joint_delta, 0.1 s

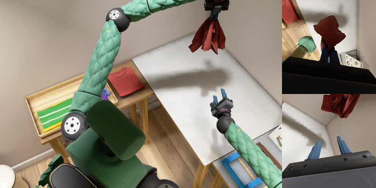R joints 79 60 -89 131 5 -32 21, 727 -97 319, 75 64 -18, 47 -31 83, 50. L joints 114 24 -93 66 -72 105 -95, 916 117 582, 0 0 -100, 66 -75 0, 7. Torso joints 699. Base. Camera -186 -426 1620, 41 40 -82, 67 -75 -4

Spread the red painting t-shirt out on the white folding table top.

R448491546476468544559500 L498499506499496505444498 B500500500
